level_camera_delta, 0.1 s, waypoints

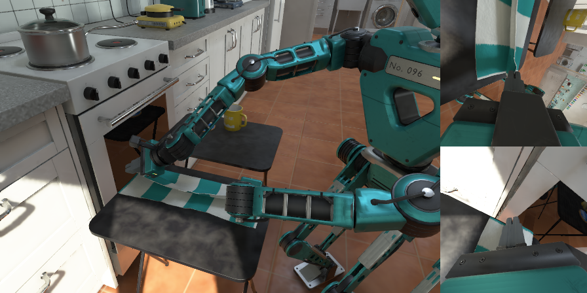R -263 511 680, -78 57 27, -10 -55 83, 2. L 96 514 556, 24 65 72, 22 -76 62, 2. Camera 1160, 1 53 85, 100 -1 0

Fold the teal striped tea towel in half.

R497511488497501500499 L497511489500500500498
